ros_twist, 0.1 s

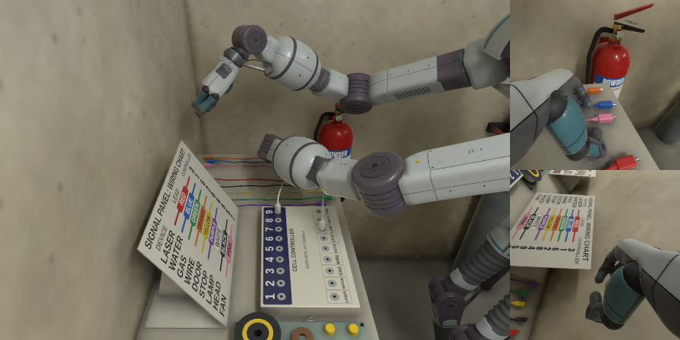R 908 -217 314, 54 -11 -83, 33 94 9, 8, tips 24 38 133, 26 79 135, 9 54 92. L 550 -374 3, -61 -2 -79, -1 100 -2, 25, tips 24 -28 135, 25 -91 135, 8 -54 93. Base. Camera 703 747 761, 5 -83 -56, -100 -4 -3

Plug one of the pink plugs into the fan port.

right_twist: {linear: {x: 0.000, y: 0.000, z: 0.000}, angular: {x: 0.00, y: 0.00, z: 0.00}}
right_gripper: {position: 0.008}
right_thumb: {thumb_x: 0.000, thumb_y: 0.000, thumb_z: 0.000}
right_index: {index_x: 0.000, index_y: 0.000, index_z: 0.000}
right_middle: {middle_x: 0.000, middle_y: 0.000, middle_z: 0.000}
left_twist: {linear: {x: 0.004, y: -0.026, z: -0.008}, angular: {x: 0.00, y: 0.00, z: 0.00}}
left_gripper: {position: 0.031}
left_thumb: {thumb_x: -0.001, thumb_y: -0.004, thumb_z: -0.017}
left_index: {index_x: 0.000, index_y: 0.000, index_z: 0.000}
left_middle: {middle_x: 0.000, middle_y: 0.000, middle_z: 0.000}
cmd_vel: {linear: {x: 0.000, y: 0.000}, angular: {z: 0.00}}
